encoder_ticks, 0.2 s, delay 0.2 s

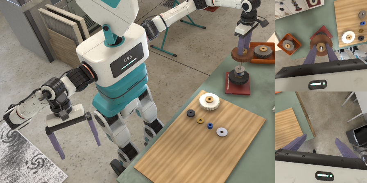R joints 145 81 -101 112 98 -115 54, 367 -443 340, 31 -14 -94, -42 -91 0, 128. L joints 126 62 -112 73 103 -104 10, 475 476 253, 0 0 -100, 0 -100 0, 41. Torso joints 381. Camera 982 -548 1166, -57 39 -72, 68 72 -15
3701,2967,895,3324,3163,736,2664,128,3480,2751,769,2883,3218,864,2159,41,381

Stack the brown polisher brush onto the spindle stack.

3701,2967,895,3324,3162,736,2664,128,3449,2775,768,2918,3206,901,2170,33,381
